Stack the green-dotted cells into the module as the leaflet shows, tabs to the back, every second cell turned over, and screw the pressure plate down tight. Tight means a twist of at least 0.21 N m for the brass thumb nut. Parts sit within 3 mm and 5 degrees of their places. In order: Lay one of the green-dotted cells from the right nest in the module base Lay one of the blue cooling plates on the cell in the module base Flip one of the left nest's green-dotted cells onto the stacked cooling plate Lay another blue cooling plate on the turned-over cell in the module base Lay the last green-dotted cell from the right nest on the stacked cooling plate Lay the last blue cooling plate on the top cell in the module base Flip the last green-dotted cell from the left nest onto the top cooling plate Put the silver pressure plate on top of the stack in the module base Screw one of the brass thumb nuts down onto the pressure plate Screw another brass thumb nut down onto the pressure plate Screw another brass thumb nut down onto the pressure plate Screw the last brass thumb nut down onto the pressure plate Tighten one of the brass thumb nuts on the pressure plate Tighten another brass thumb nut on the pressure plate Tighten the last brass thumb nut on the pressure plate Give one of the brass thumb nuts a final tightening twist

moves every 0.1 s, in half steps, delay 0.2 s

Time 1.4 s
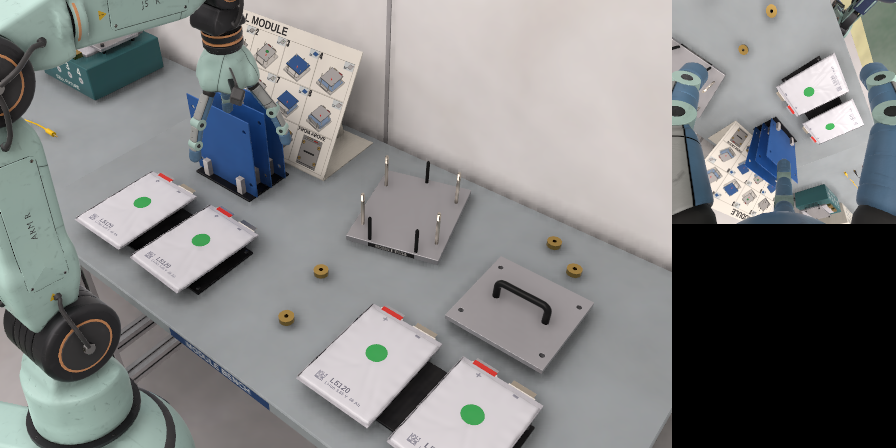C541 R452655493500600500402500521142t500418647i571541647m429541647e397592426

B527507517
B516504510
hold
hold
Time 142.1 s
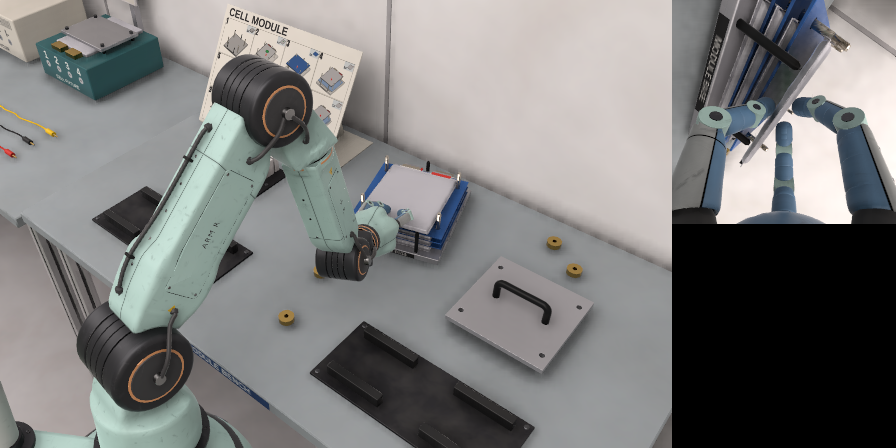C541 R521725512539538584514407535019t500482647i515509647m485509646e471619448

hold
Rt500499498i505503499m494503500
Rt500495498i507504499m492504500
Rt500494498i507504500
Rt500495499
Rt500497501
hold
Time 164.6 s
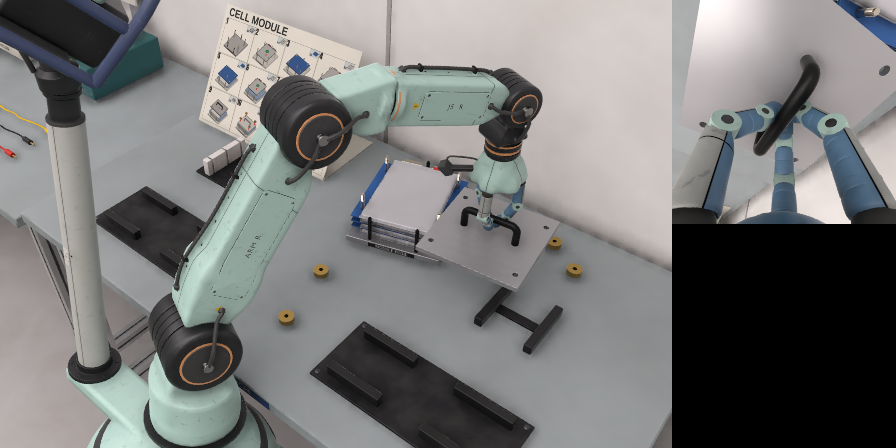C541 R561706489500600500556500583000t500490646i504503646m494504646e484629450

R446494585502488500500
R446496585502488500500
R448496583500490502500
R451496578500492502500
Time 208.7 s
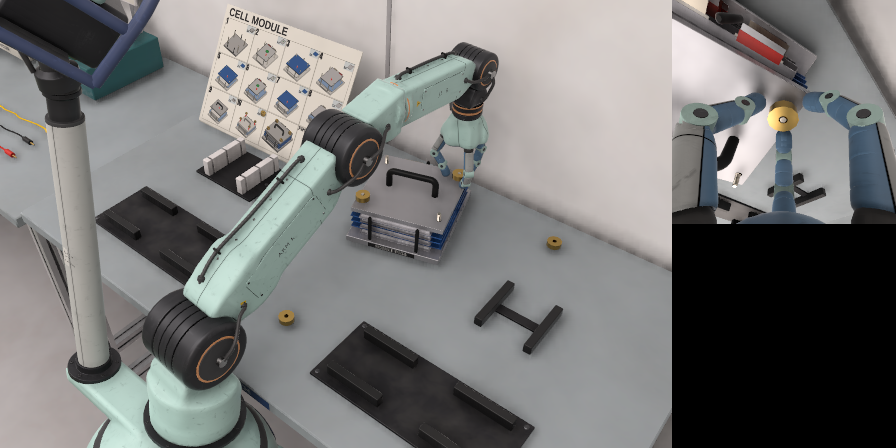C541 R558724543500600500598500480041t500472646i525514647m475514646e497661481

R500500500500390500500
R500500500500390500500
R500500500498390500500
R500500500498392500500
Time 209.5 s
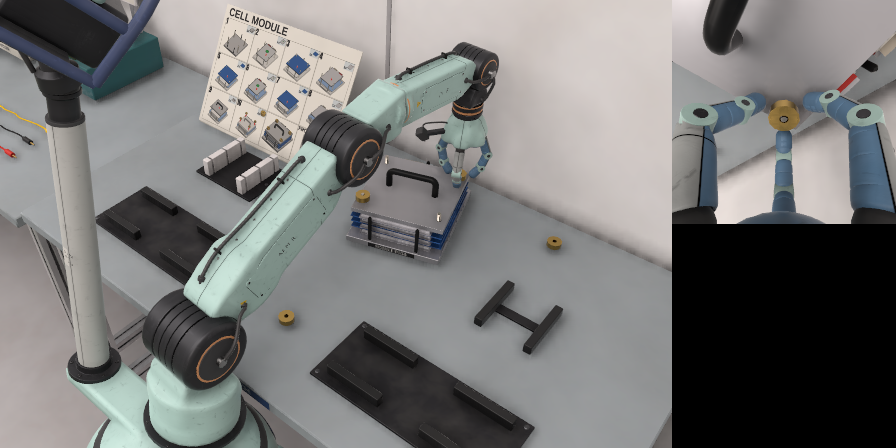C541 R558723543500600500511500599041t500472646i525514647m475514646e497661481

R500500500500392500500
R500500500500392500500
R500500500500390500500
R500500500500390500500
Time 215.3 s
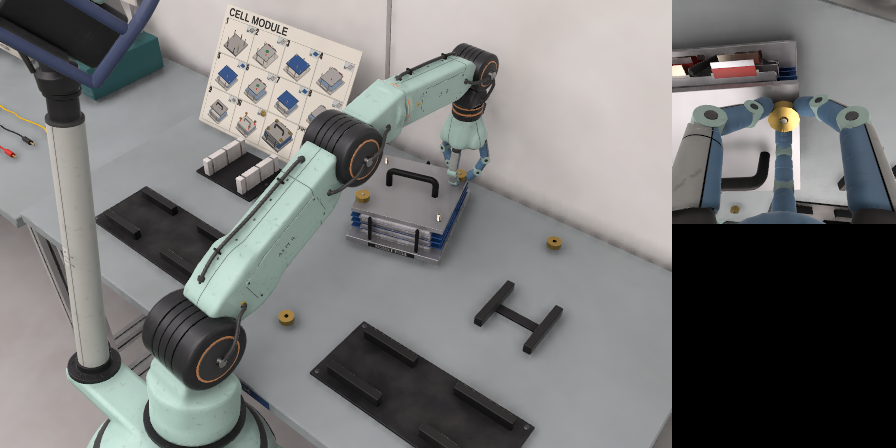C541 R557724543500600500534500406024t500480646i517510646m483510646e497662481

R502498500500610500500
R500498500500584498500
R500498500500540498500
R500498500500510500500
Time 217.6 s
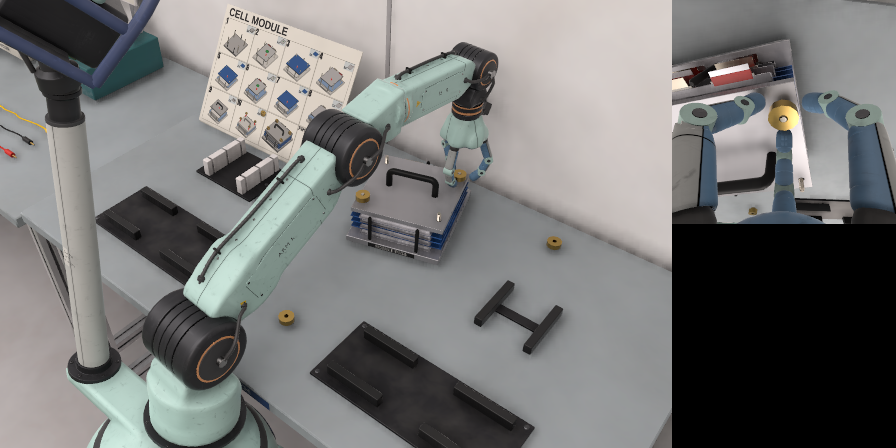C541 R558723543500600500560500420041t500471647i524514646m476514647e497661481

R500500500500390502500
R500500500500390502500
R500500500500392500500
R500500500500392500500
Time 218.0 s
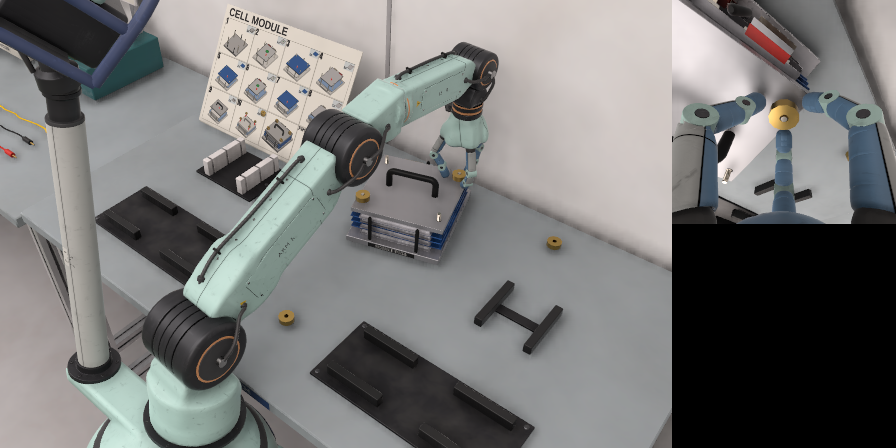C541 R558723543500600500600500491041t500472647i525514646m475514647e497662481

R500500500500392500500
R500500500500392500500
R500500500500390500500
R500500500500390500500
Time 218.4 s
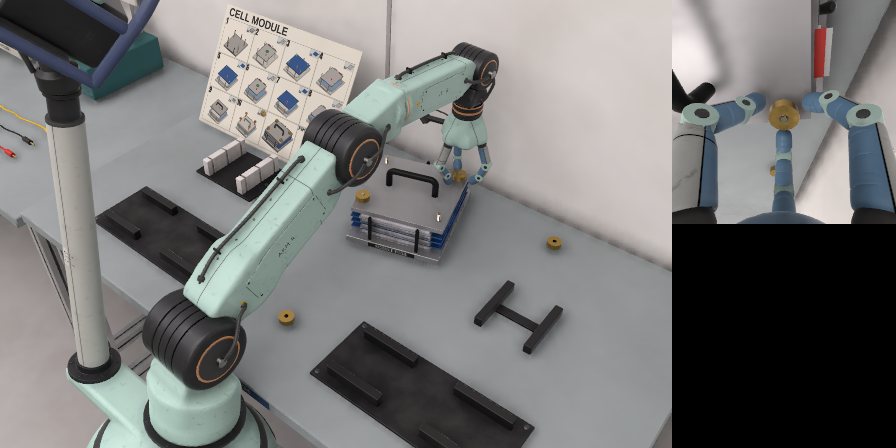C541 R558723543500600500581500559041t500472647i525514646m475514647e497661481

R500500500500390500500
R500500500500392500500
R500500500500390500500
R500502500500392500500
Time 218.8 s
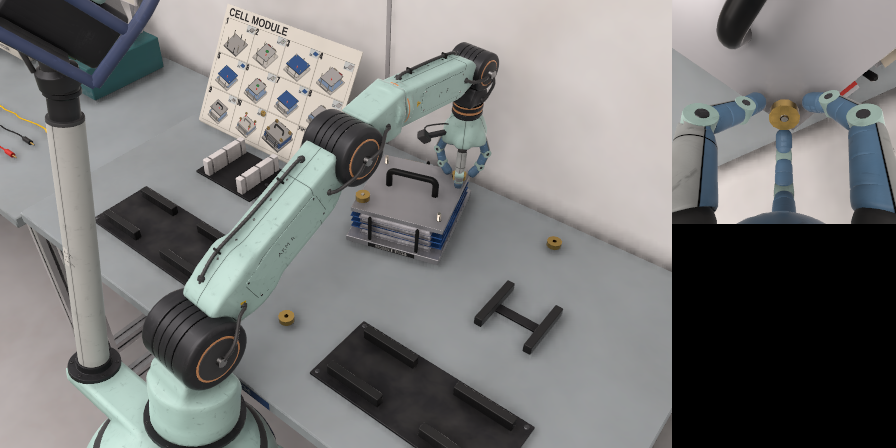C541 R558723543500600500500500600041t500472647i525514646m475514647e497661481

R500500500500390500500
R500500500500390500500
R500500500500390498500
R500500500500390498500
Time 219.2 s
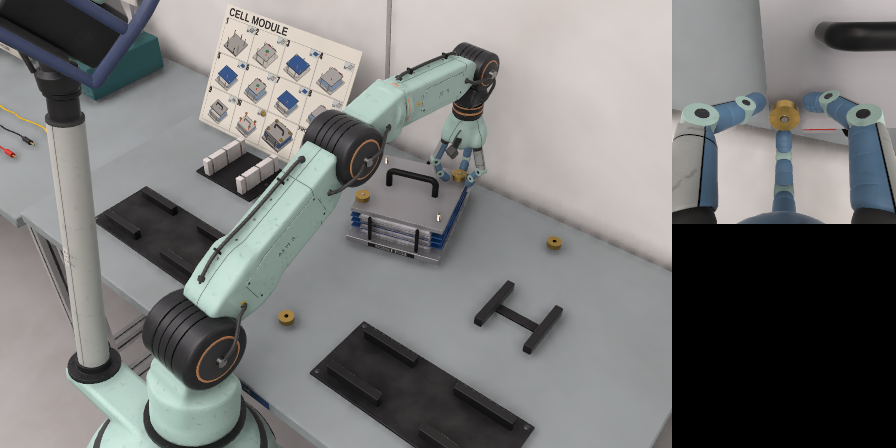C541 R558723543500600500434500575041t500472647i525514646m475514647e497662481

R500500500500392500500
R500500500500392500500
R500500500500392500500
R500500500500398500500
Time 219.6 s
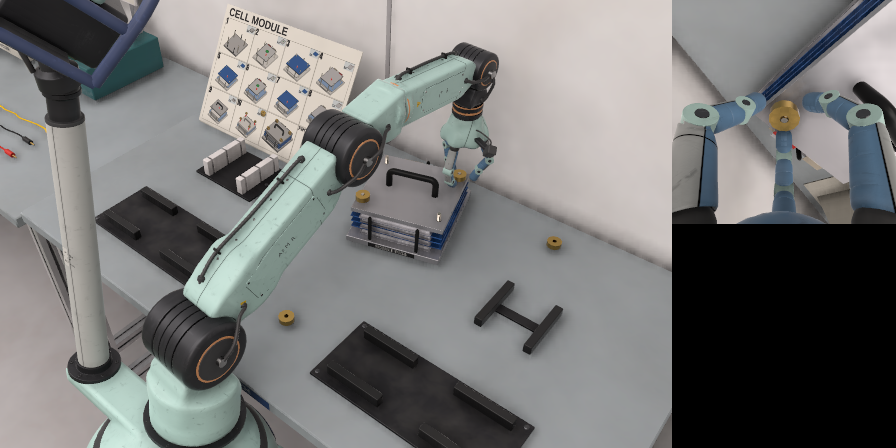C541 R558724543500600500400500491041t500472647i525514646m475514647e497661481

R500500500500438500500
R500500500500480500500
hold
hold
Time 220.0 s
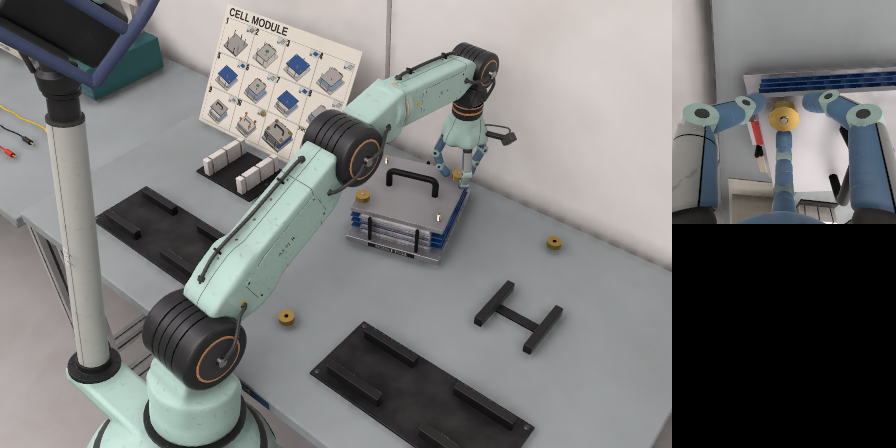C541 R558724543500600500417500445041t500472647i525514646m475514647e497662481

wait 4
R500502500t500505500i496498500m505497500
hold
Rt500505500i496498500
Rt500505500i496498500m505497500
Rt500505500i496498500m505497500
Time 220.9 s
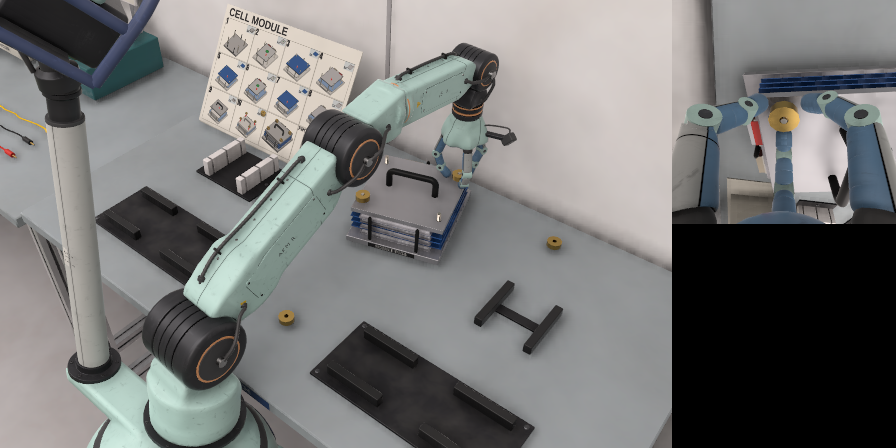C541 R557724543500600500417500445033t500476647i522513646m479512647e497662481

Rt500505500i496497500m505497500
R500500500t500500499i496497500m501500500
Rt500504499i497498499m505497498
Rt500508497i492496496m510495495
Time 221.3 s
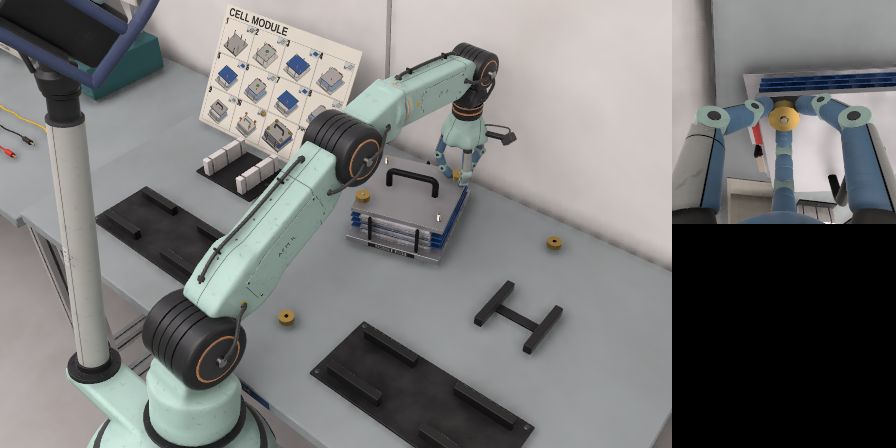C541 R557724543500600500416500445025t500480647i518510647m482510647e497662481

Rt500512495i488493493m514492492
R500500500500524500500i487493493m514491492
R500500500500568500500
R500500500500600500500m513491493
R500500500500610500500
R498500500500612500500
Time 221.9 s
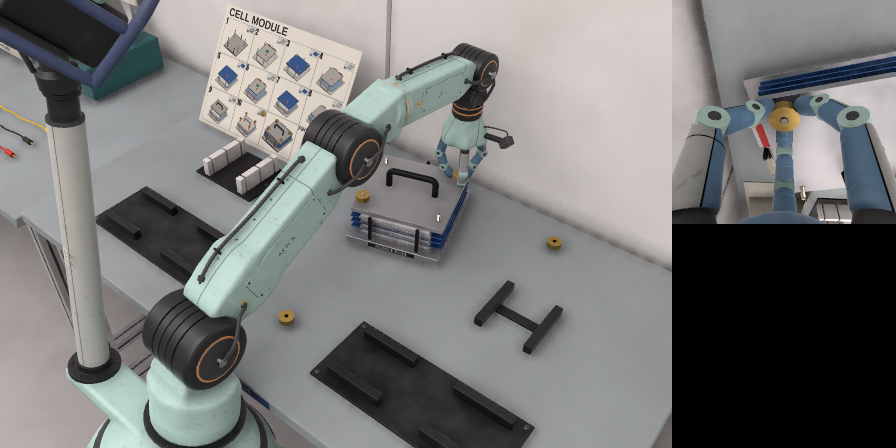C541 R558724543500600500403500476023t500481647i518510646m483510647e497662481

R498500502500610500500
R500500502500610500500
R500500500500608500500
R500500500500608500500
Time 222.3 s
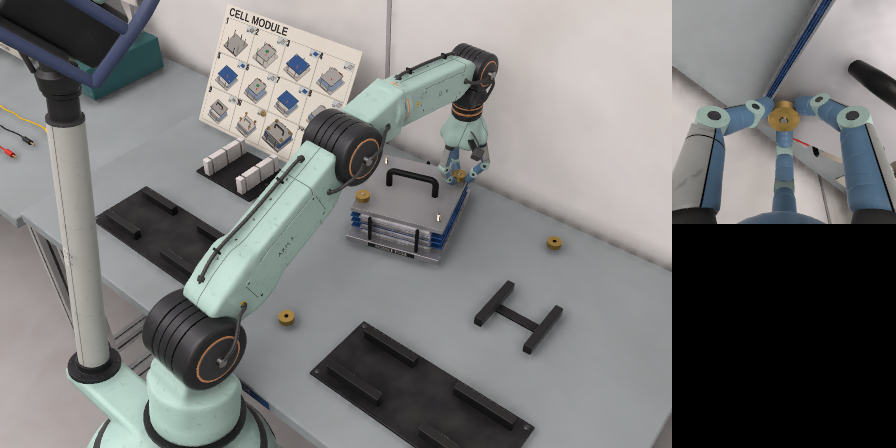C541 R557724543500600500418500557023t500481647i518509646m484510646e497661481

R500498502500610500500
R500498502500610500500
R500500500500610500500i486495494m512490494
R500500500500610500500
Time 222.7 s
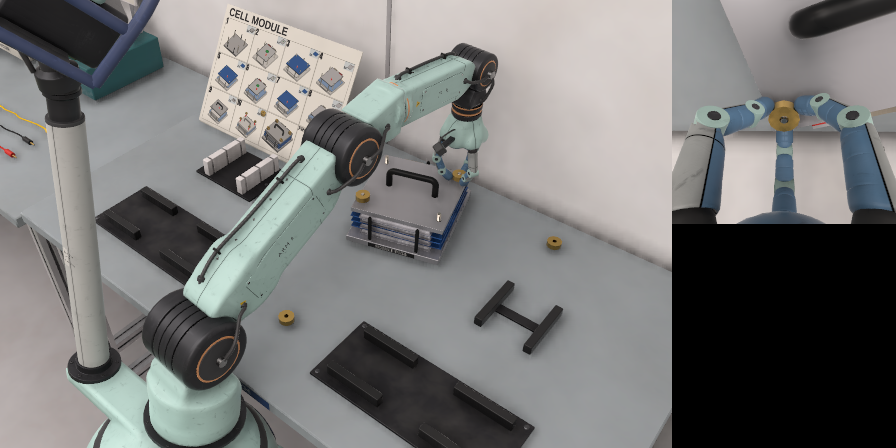C541 R557724543500600500486500599023t500481647i518509646m484510646e497662481

R500500500502610500500
R500500500502610500500
R500498500500610502500
R500498500500610502500
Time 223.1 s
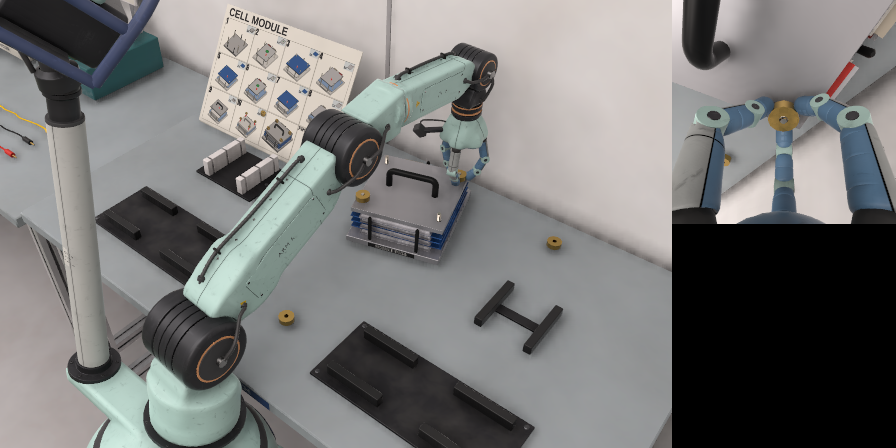C541 R557724543500600500565500576024t500481647i518510646m483510647e496661481

R500498500500610500500
R500498500500608500500
R500498500500610500500i487495494m512488493
R498500500500610500500m509483492
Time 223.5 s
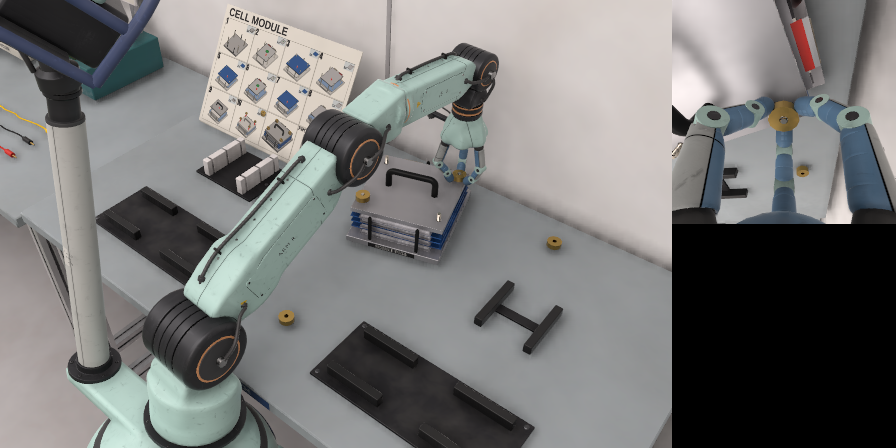C541 R558724543500600500600500503024t500481647i517510646m484513647e497662481

R498498498500612500500i488497494m507479492
R496498499500612500500i490497495
R496498499500608500500t500512495i492497496m501478494
R494500499500610500500
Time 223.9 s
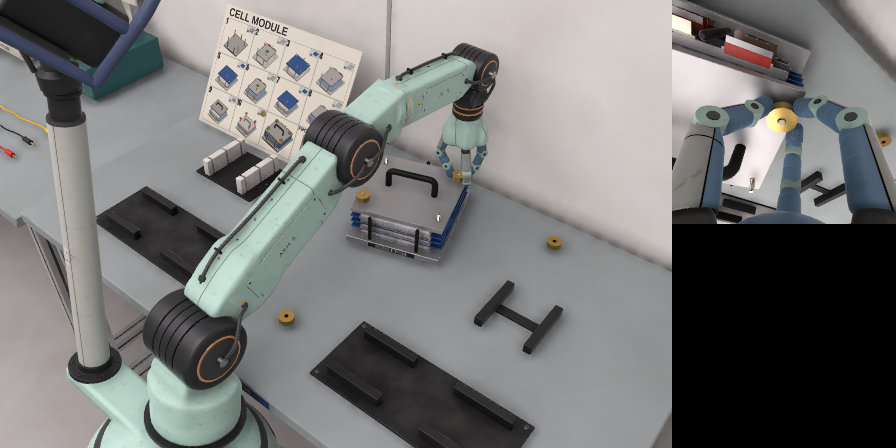C541 R558724543500600500576500435023t500480647i515510646m491518645e497662481

R494498501500610500500
R494498501500610500500
R494498503500610500500
R495498505500584500500
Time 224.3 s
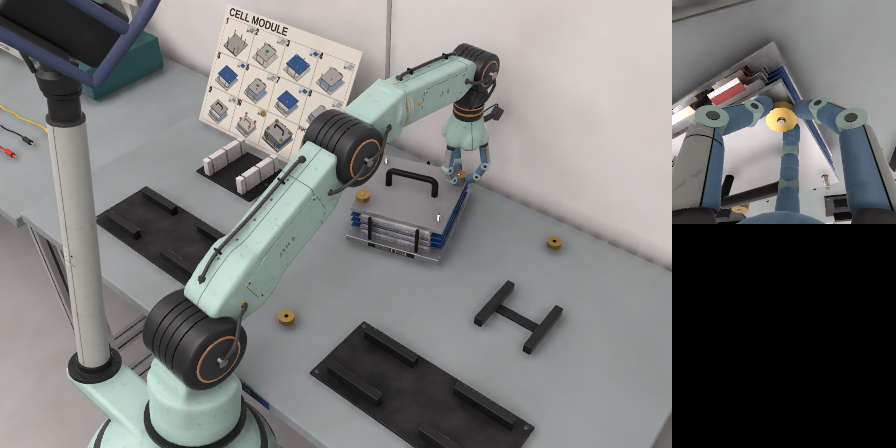C541 R558724543500600500493500400022t500480647i514511645m489516646e497661481

R495498505500540500500
hold
Ri494495497
hold
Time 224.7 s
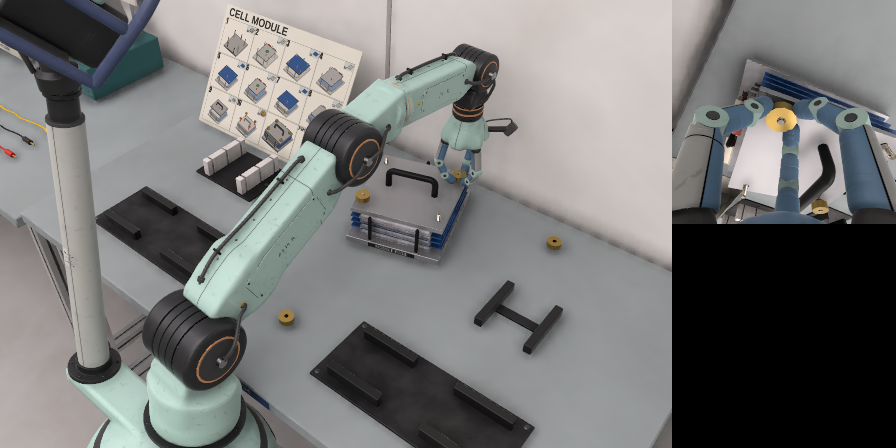C541 R558724543500600500446500416022t500479647i514511645m489516646e497661481

Rt500506497i497498498m503491497
Rt500501500i500501500m501500500
Rt500498500i502502500m498501500
Rt500496500i503502500m495501500
R498500502t500490499i508504500m488503500
Rt500492499i509504500m487503500
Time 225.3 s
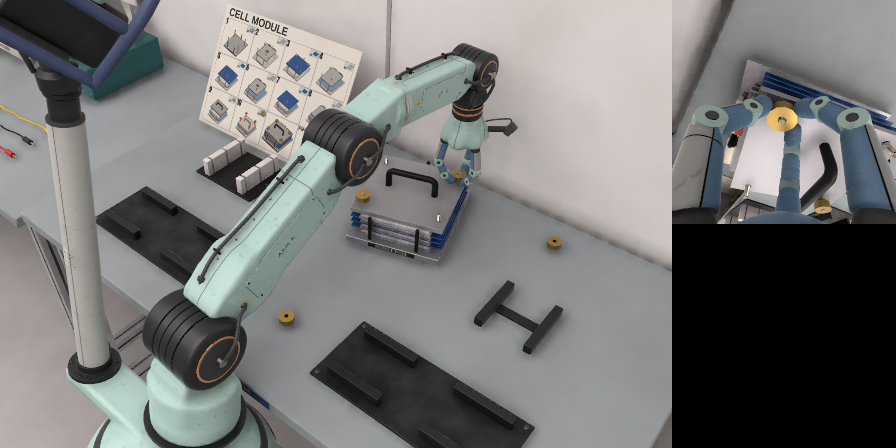C541 R557724543500600500446500416027t500478647i517512646m488518646e496661481

Rt500495500i508503501m490499501
Ri504501500m495497500
R500492500500496500500i501499500m498496500
R500480500500492500500t500501500i500499500
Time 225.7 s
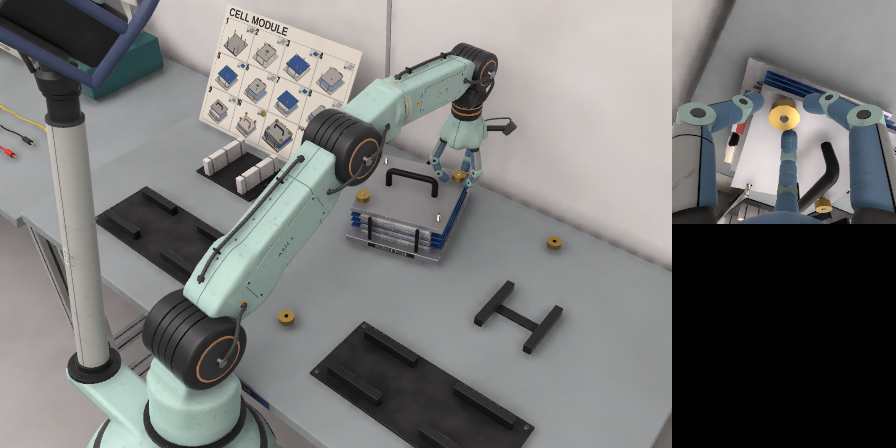C541 R557724543500600500447500415045t500469647i526516646m476518646e497661481

R507468495502476498500
R518460487503452495500
R532464473503430493500
R548476458503414491500
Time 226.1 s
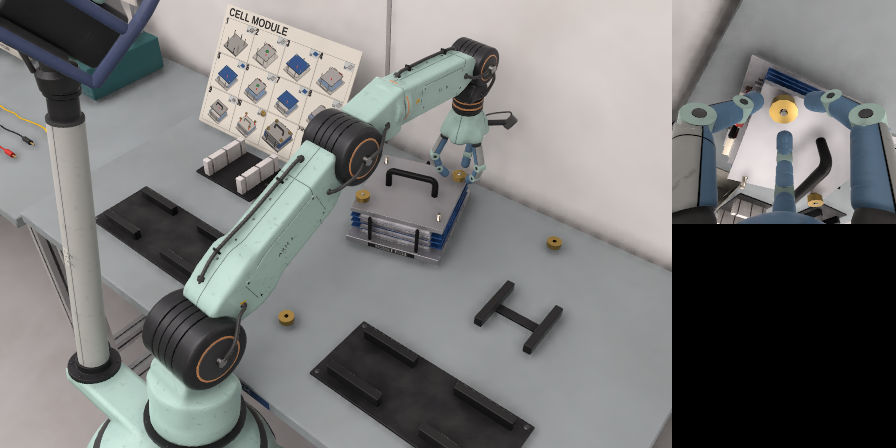C541 R558720543501600501455501411044t500470647i526515646m474516646e497661481

R561486448501404492500
R568496443499402490500
R571502445496402488500
R571502445494400487500
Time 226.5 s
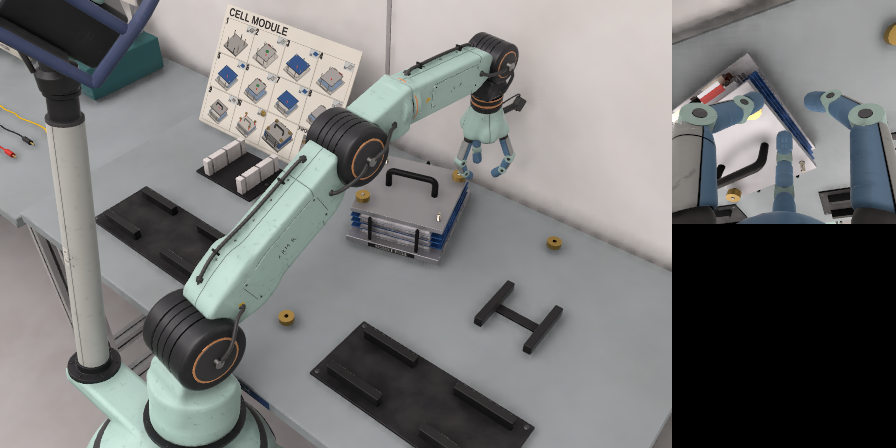C541 R570714533505600505525503403044t500470647i526515646m474515646e501658474

R569508445492402487500
R567514446492402487500
R563528450490400487500
R559540459490400487500
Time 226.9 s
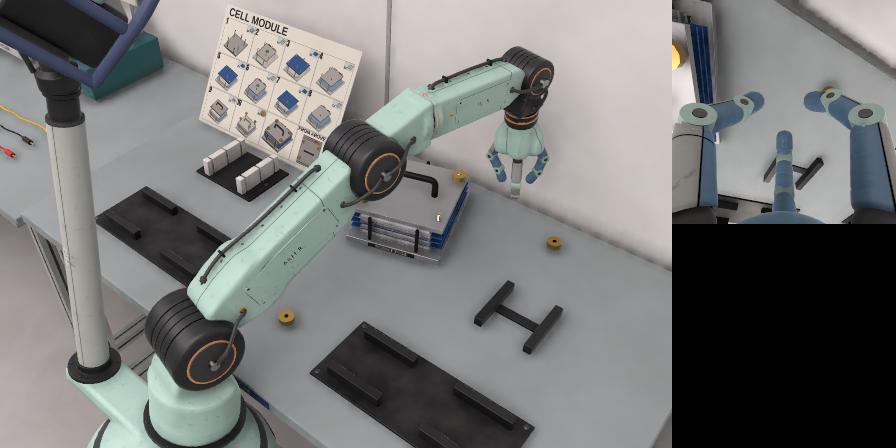C541 R585715521510599506584495446044t500470647i526515646m474515646e508661468

R550550468489406492500
R541554478489410492500
R528550486491428493500
R519536491493450495500
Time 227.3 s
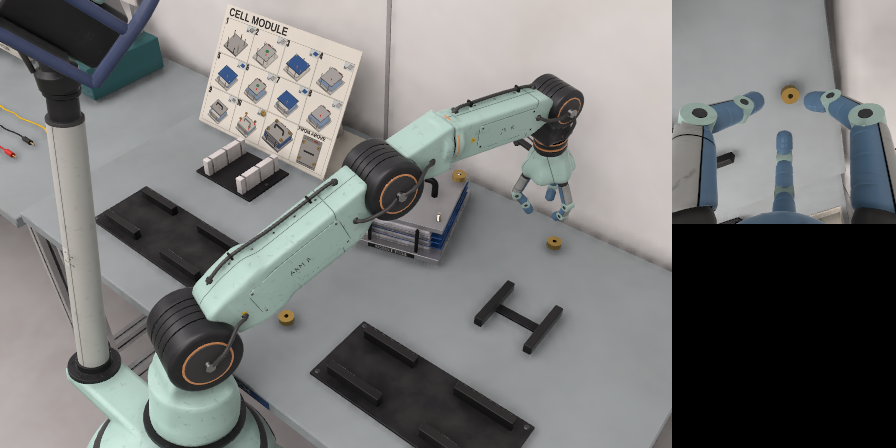C541 R598724512513599507598486517044t500470647i526515646m474515646e514670465

R510518497496474499500
R504508499498490500500
hold
hold
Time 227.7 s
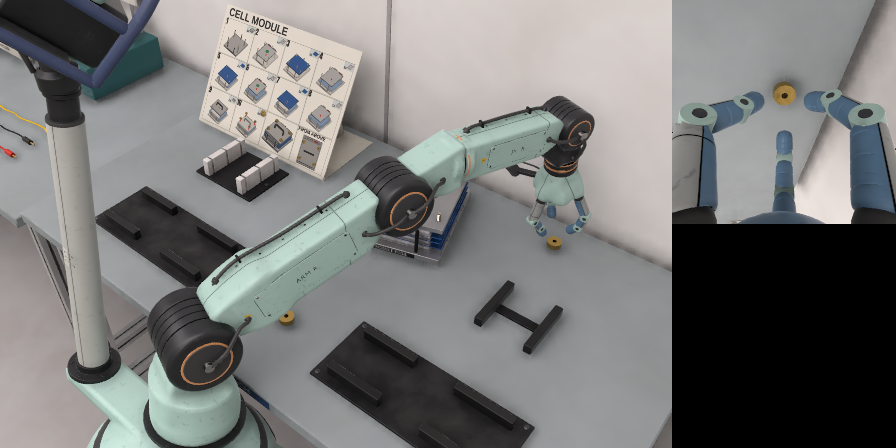C541 R601731510513599507587485548044t500470647i526515646m474515646e517675465

R504514501
R509528503
R511536504
R509536503
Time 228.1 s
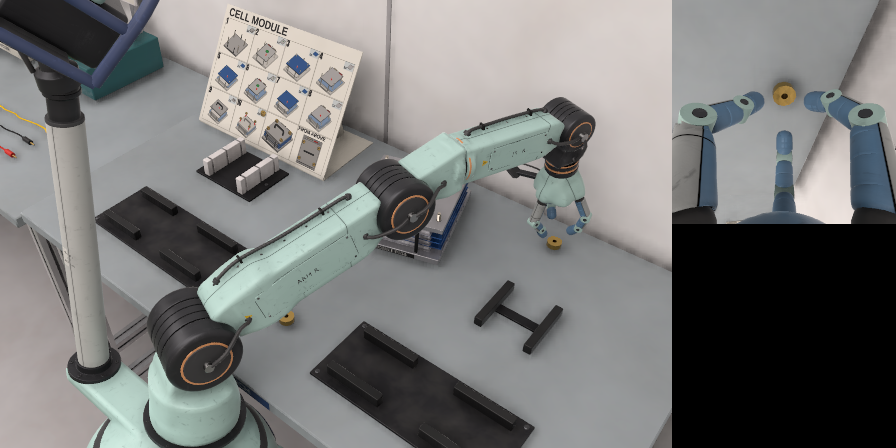C541 R602733511513599507587486548044t500470647i526515646m474515646e518678465

R505532503
R500528502
R500522502
R500512500
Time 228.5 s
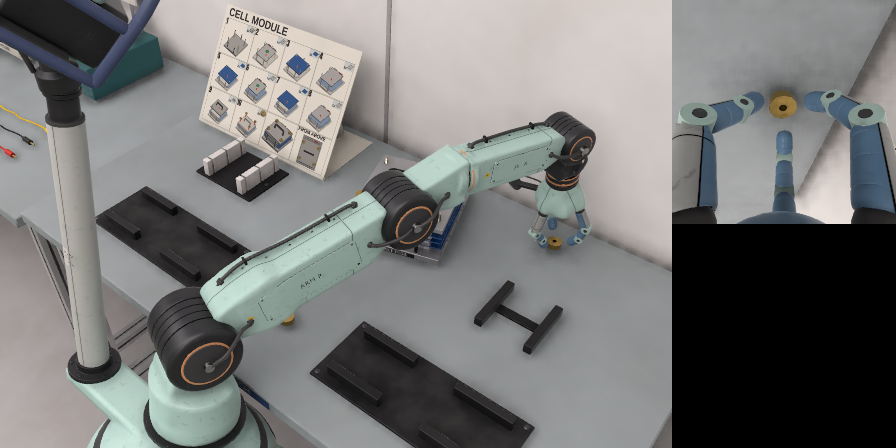C541 R603741511512599507587486548044t500470647i526515646m474515646e519682466

R500506500
hold
Rt500499500
hold
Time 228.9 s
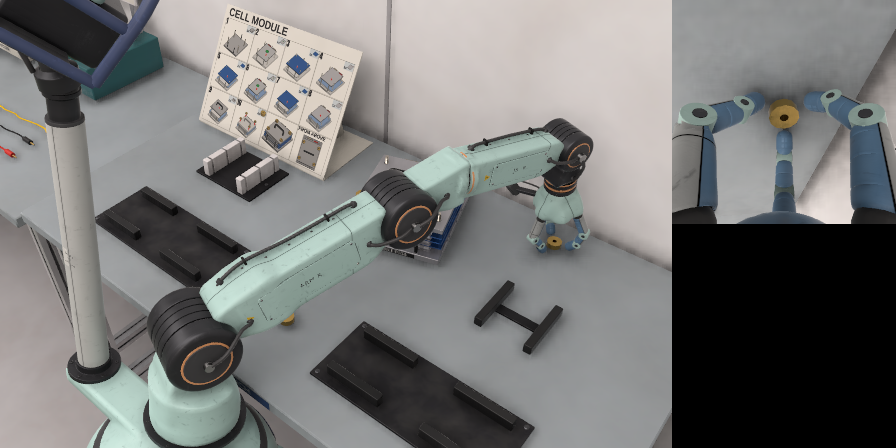C541 R603743511513599507587486548044t500471646i526515646m474515646e518681466

Rt500504500i496498500m503498500
hold
Ri496498500m503498500
R502502500t500504500i496498500m503498500
Rt500504500i496498500m503498500
Ri496498500m503498500
Rt500504500i496497500m503498500
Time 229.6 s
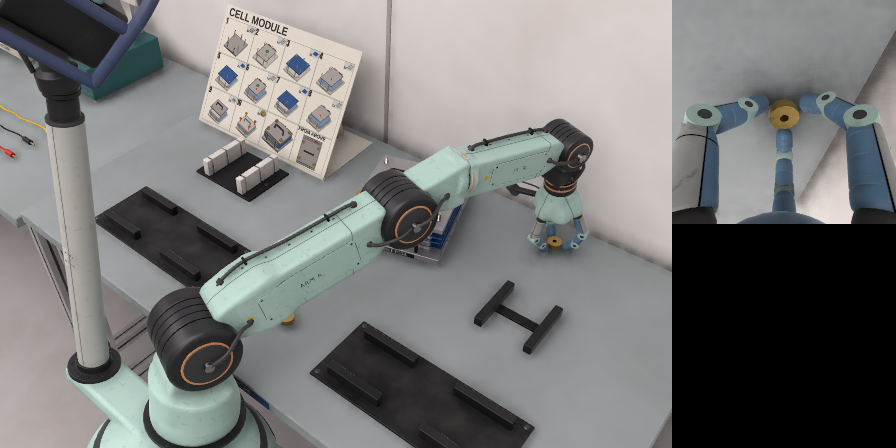C541 R603743511513599507587486548033t500476646i521513646m478513646e519682466

Ri496497500m503498500
Rt500501501i500499500m503498501
Ri499499499m499500500
Rt500504498i494497497m504497498
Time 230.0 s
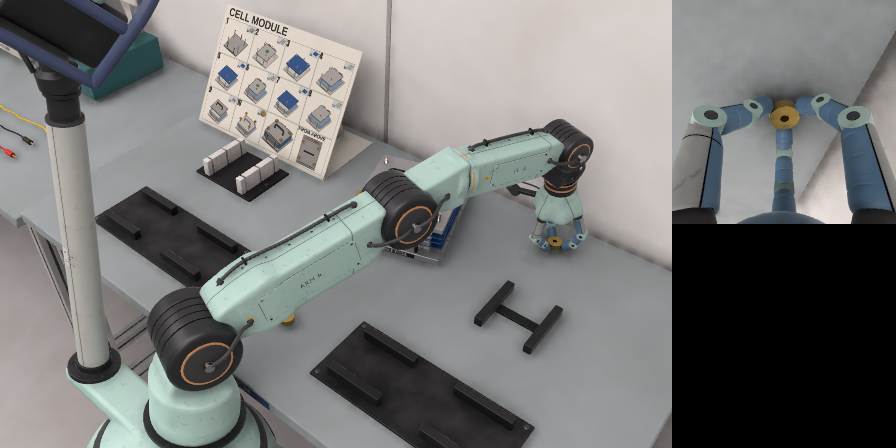C541 R603743511513599507587485548026t500480646i518510647m481511646e518681466

Rt500508497i488494495m509494495
Rt500508496i488493495m511494495
R500496500500496498500t500506497i492495496m509496496
R491476497495474497500m509496496
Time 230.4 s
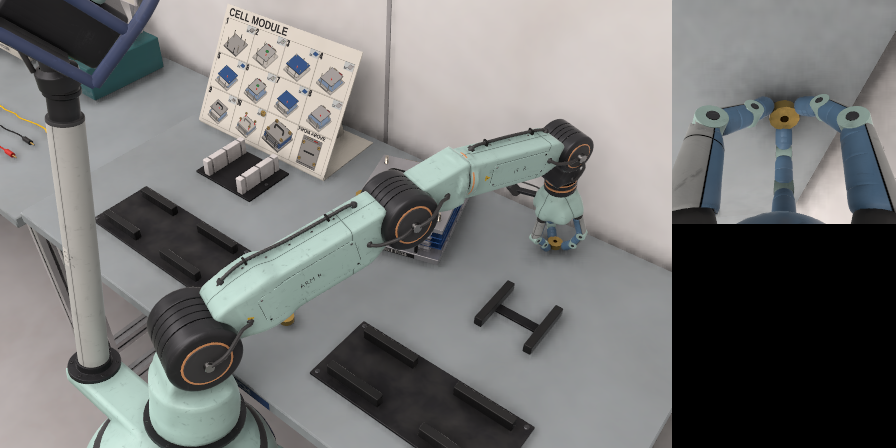C541 R603743511513599507587485548024t500481646i516510646m481510646e519682466

R481454493491446497500
R468436487490422500500i491495496m509495496
R455432481488406500500t500507497i490495495m510494495
R440434479486398502500t500509497i489494495m512494495
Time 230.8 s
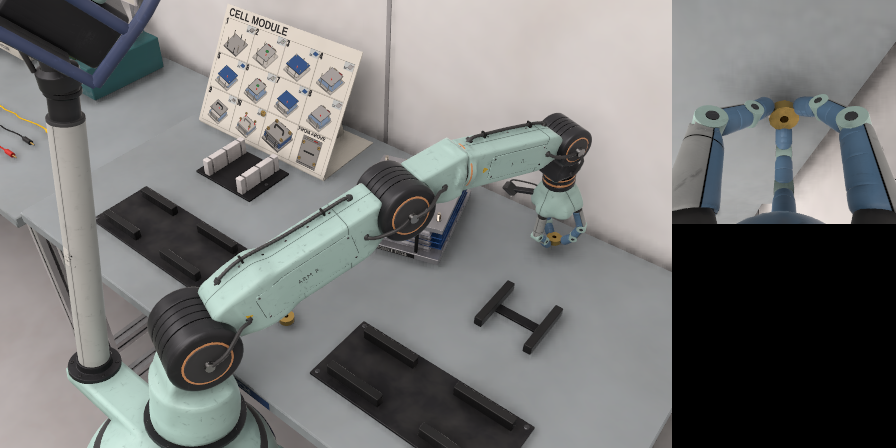C541 R600736510512599507569486571024t500481646i517509646m482511646e515671465

R428442480484396504500t500509496i488494494m512494494
R421450486487392506500
R418460492489392508500m512493494
R415472501491392509500
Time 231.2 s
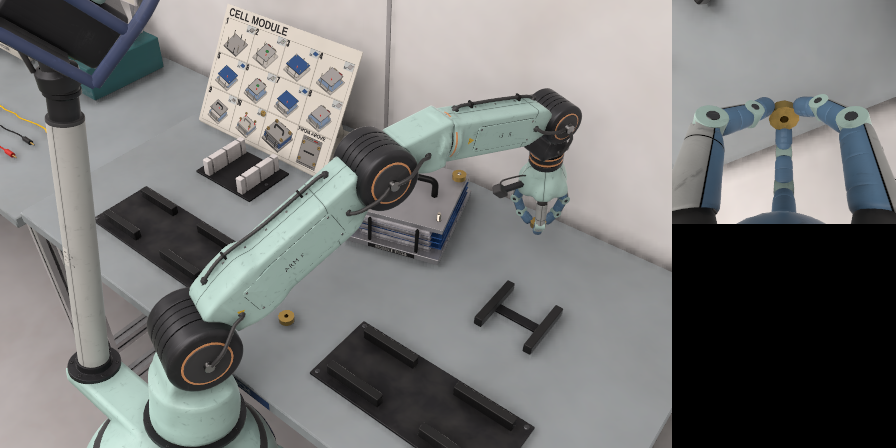C541 R586723506507600504499496600023t500481646i517509646m482511646e505652462

R415482511492394511500
R416490519494394511500
R417494525498394512500
R415498525500392512500
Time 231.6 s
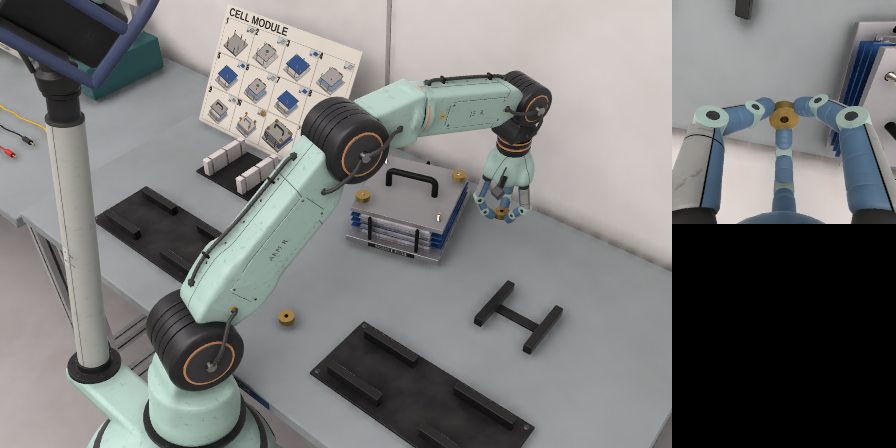C541 R570717506499600501433499575023t500481646i516509646m482510646e497643461

R418500522502396514500
R422500518504400514500
R429498513504410514500
R448498506501436510500
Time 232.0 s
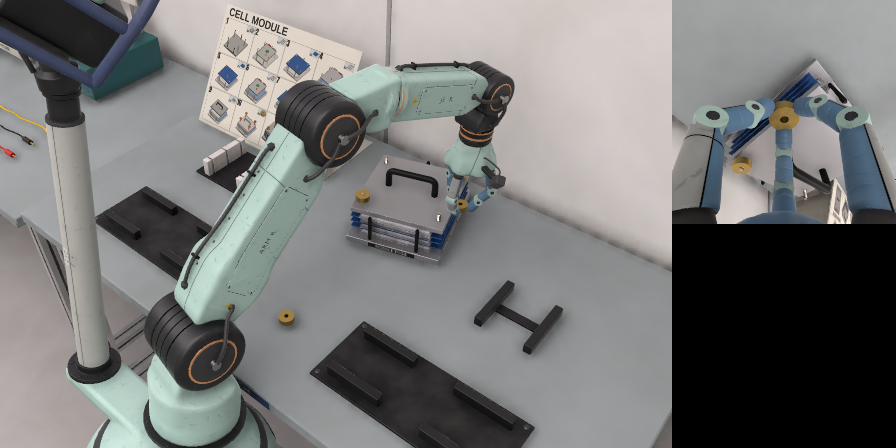C541 R549717512491599496401491494023t500481646i516509646m482510646e486636463

R470500502501462506500
R486500500503480504500t500507497i490496496m510494495
Rt500505498i492497497m508495496
hold
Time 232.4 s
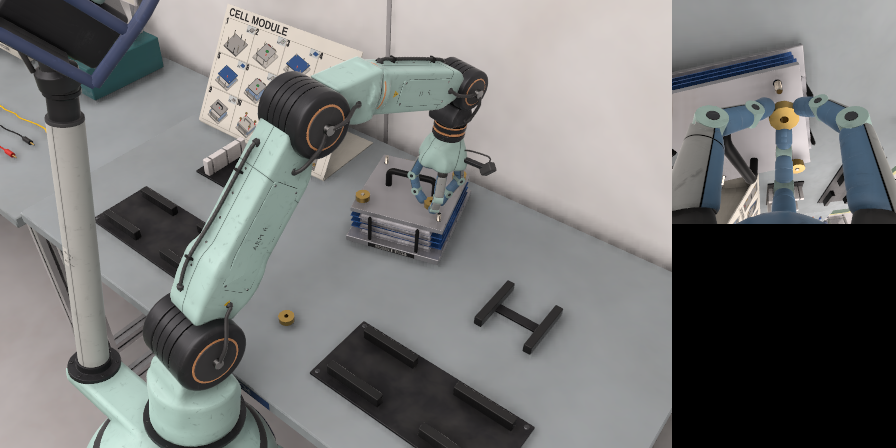C541 R539717513487599493413485453023t500481646i516509646m482510646e483634462

Rm509495496
hold
R508500499
R518500495
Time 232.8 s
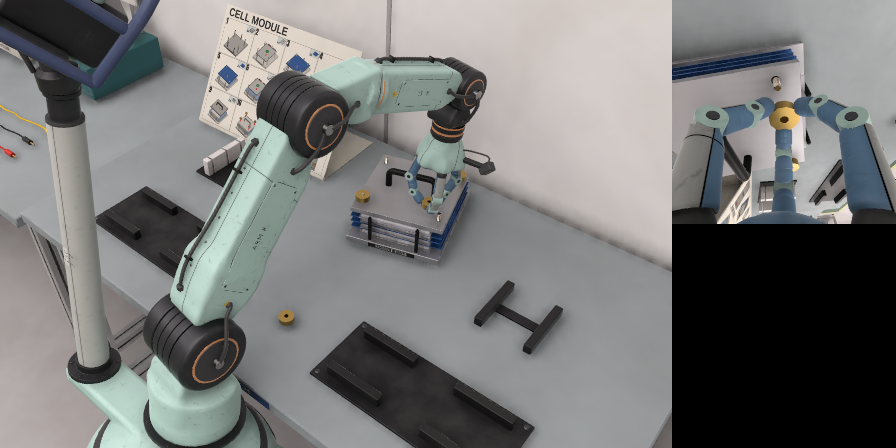C541 R539717513487599493413485452024t500481646i516510646m481510646e483634462

R521502493
R519504491
R515504494
R510506497
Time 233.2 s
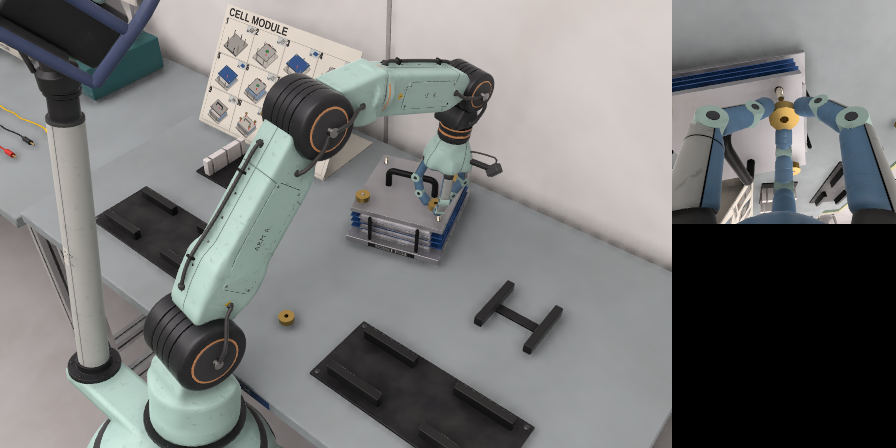C541 R543717512487599493413485452024t500481646i516510646m481510646e485635463

R504508499
R500506500t500507497i490496496m511495495
R500506500t500508496i489495495m513494494
R500506500t500509496i488494495m513493494
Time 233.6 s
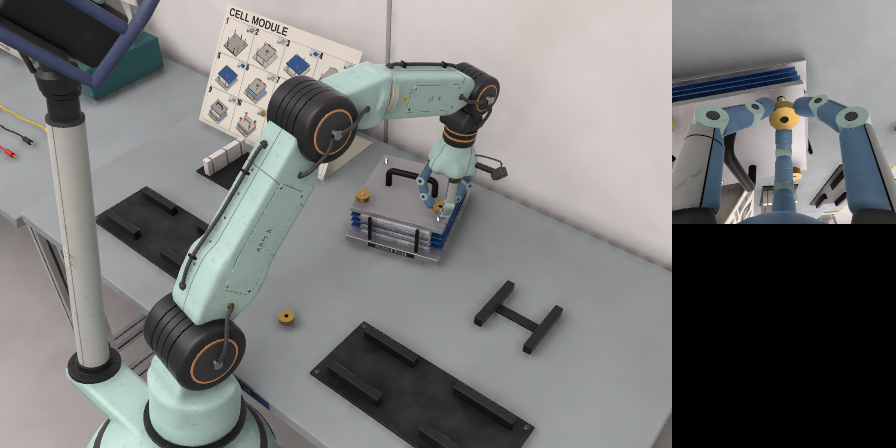C541 R544719511487599493413485452024t500481646i516510646m481511646e486636463

hold
R500502500
hold
hold
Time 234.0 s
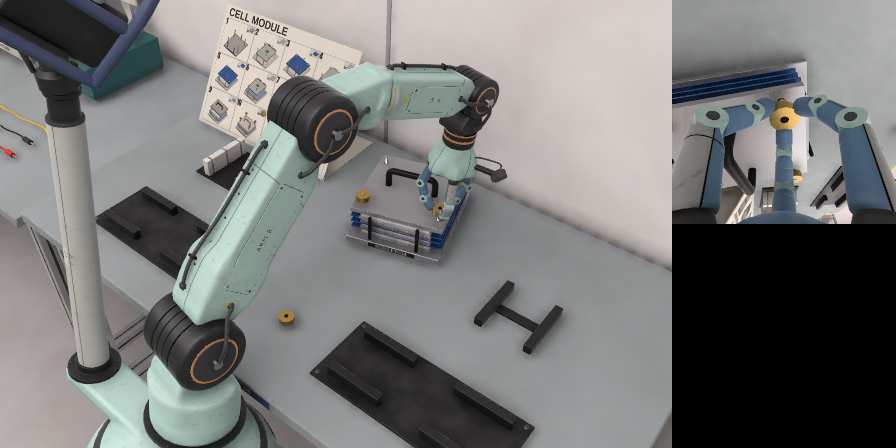C541 R544720511487599493413485452023t500481645i516509646m482511646e486636463

hold
R500506500
R500514500
R500514500
R500510500
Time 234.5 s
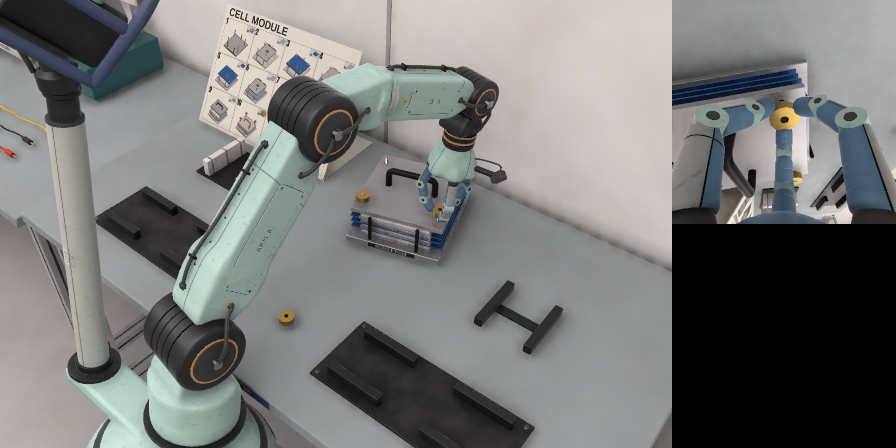C541 R544721511487599493413485452023t500481645i516509646m482511646e487636463

Rt500505498i492497497m509495496
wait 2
Rt500502499i496498498m505497498
Rt500501500i500499500m501500500
Rt500498500i502501500m498501500
Rt500496500i503502500m497502500
Rt500492500i507504500m494503500
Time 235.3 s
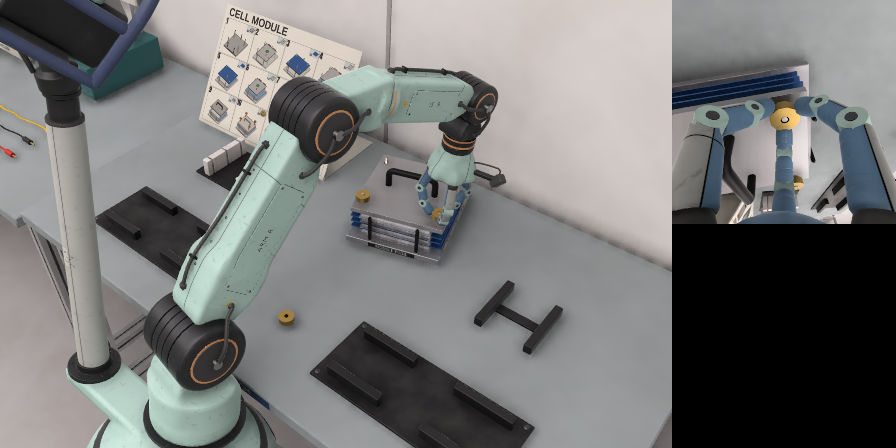C541 R544722511487599493413485452026t500481646i518510647m480512646e487637463

Ri507504500m494503500
Rt500495501m498501500
Ri502501500
R498502498503504491500
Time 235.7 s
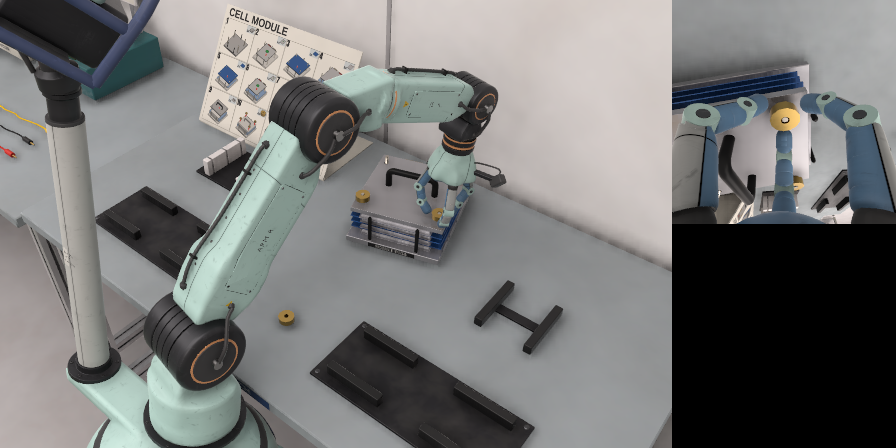C541 R544723511487599493413485452039t500473646i523514647m475515646e487637463

R493506497511510478500
R491504497513510476500
hold
hold
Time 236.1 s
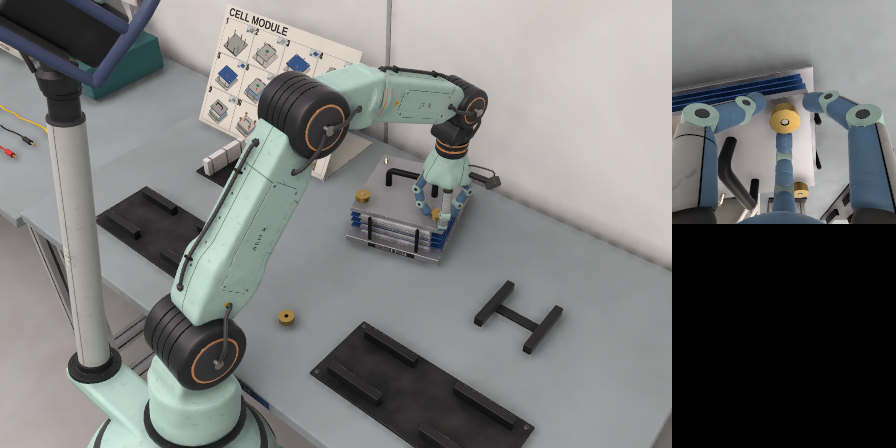C541 R543724511497600498410496456041t500472647i525515647m476514646e483633461

hold
hold
Rt500505500i496497500m504498500
hold
